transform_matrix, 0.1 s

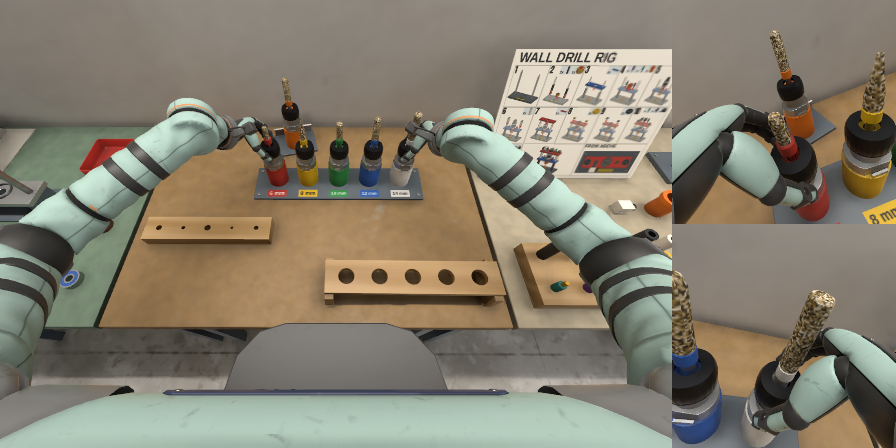R 573 -170 923, 17 42 -89, 92 -38 0, 53, tips 11 6 104, 20 71 105, 5 71 105. L 573 160 926, 4 -46 -89, -99 -11 1, 52, tips 14 -6 104, 20 -71 105, 6 -71 105. Base. Head 0 56. Camera 105 1 1396, 49 0 -87, 0 -100 0
right matrix: 0.342 0.923 0.173 0.573 0.823 -0.384 0.419 -0.170 0.453 -0.001 -0.891 0.923; gripper: 0.053; thumb: 0.011 0.006 0.104; index: 0.020 0.071 0.105; middle: 0.005 0.071 0.105
left matrix: 0.108 -0.993 0.042 0.573 -0.881 -0.115 -0.459 0.160 0.461 0.013 -0.887 0.926; gripper: 0.052; thumb: 0.014 -0.006 0.104; index: 0.020 -0.071 0.105; middle: 0.006 -0.071 0.105
base: 0.000 0.000 0.000
head: 0.000 0.979

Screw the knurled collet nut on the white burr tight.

right matrix: -0.032 0.999 -0.029 0.574 0.884 0.042 0.465 -0.172 0.466 -0.011 -0.885 0.924; gripper: 0.052; thumb: 0.012 0.008 0.104; index: 0.020 0.069 0.105; middle: 0.005 0.070 0.105
left matrix: 0.479 -0.842 0.248 0.575 -0.744 -0.539 -0.394 0.159 0.465 0.005 -0.885 0.926; gripper: 0.051; thumb: 0.013 -0.008 0.104; index: 0.020 -0.069 0.105; middle: 0.006 -0.069 0.105
